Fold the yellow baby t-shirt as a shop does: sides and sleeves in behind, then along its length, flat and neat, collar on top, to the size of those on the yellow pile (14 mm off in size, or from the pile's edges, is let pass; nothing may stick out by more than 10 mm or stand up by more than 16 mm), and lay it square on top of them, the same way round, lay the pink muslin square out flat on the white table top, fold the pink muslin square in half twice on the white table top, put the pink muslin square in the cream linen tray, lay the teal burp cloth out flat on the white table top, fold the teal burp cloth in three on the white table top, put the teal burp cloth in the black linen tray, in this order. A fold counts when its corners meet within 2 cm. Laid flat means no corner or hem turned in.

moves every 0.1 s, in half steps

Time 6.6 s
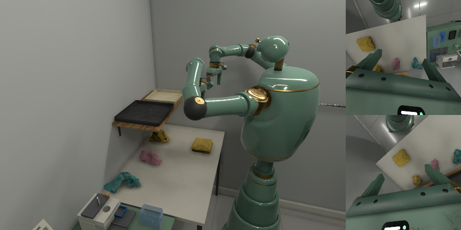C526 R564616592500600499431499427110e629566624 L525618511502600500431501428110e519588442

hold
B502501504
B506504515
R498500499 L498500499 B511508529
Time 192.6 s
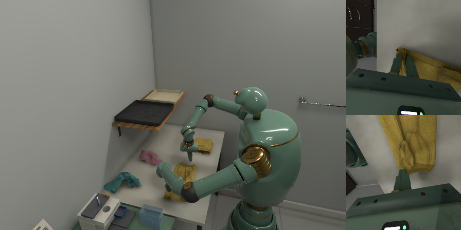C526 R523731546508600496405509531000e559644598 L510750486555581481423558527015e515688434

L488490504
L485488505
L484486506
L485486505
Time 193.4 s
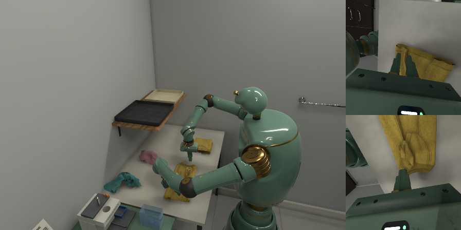C526 R523731546508600496405509531000e559644598 L505745487555582481423558526015e513684437

L502480497501496506500
L502478497500492507500
L502474494500490512500
L502472494500488514503
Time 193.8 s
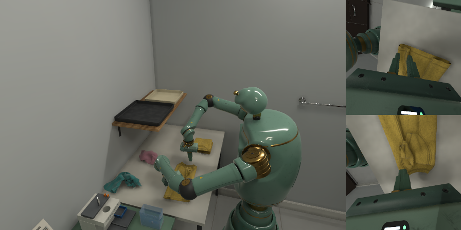C526 R523731546508600495405509531000e559644598 L505740486549586484417551521022e512681431

L503470492502486516500
L503470492502486516500
L501470491501486517500
L502470489500484519503
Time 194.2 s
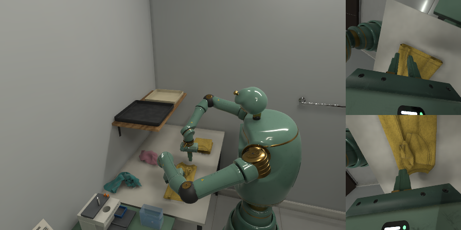C526 R523731546508600495405509531000e559644598 L506734485539592490409540512025e512677423

L504470491501482520500
L504470491501482520500e505488463
L502468489501482520500
L500468488501482520504
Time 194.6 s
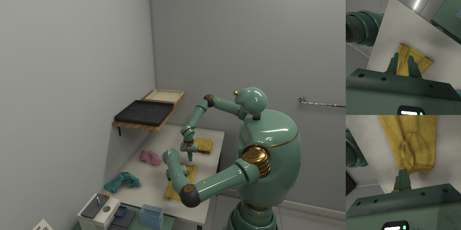C526 R523731546508600496405509531000e559644598 L506727482525597495403525500029e513674415

L500470488500484519500
L502472489500484519500
L502474489500486519500
L502476489501486517505
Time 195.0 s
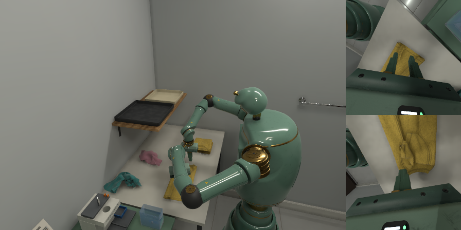C526 R523731546508600496405509531000e559644598 L506721480511599498401511489034e514670409

L501478491500488514500
L502480494501490513500
L502484494501492510500
L502488494500492507500
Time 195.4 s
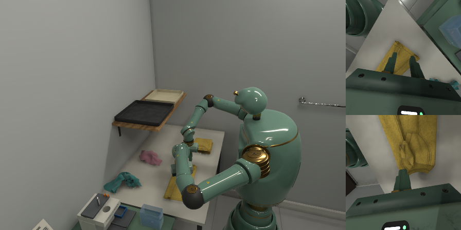C526 R523731546508600496405509531000e559644598 L506718479502600499402502481034e515667406

hold
hold
hold
R500504496505500508514
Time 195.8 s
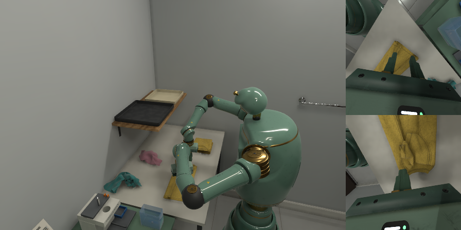C526 R523731546508600496405509531000e559644598 L506717478502600499402501480034e515666406

R501510491506500516511
R501514487508500522500
R501514484510500525506
R499516483510500528500
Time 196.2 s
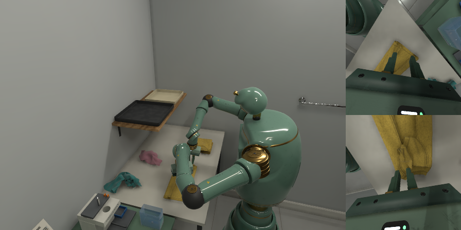C526 R523733544493600502405493531017e558643596 L506717478502600499402501480034e515666406

R500516481509500530506
R503516481509498530500
R502516482509498530505
R502518482509500527500
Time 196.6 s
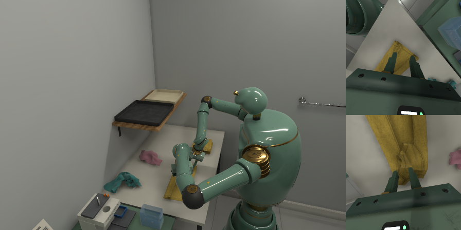C526 R523738539469595509410468529028e555644592 L506717478502600499402501480034e515666406

R501518484506500523506 L500498500
R500516488505500518500
R500514493502500511500
R500514496501500506500
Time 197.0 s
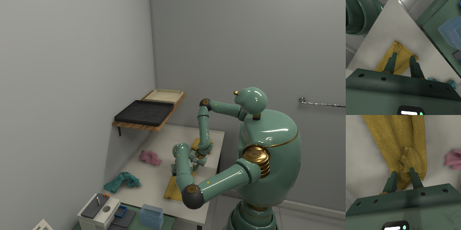C526 R523741537459590512414457528034e552647587 L506717478502600499402501480034e515666406

R498516499
R497518501
R496516500
R496516500
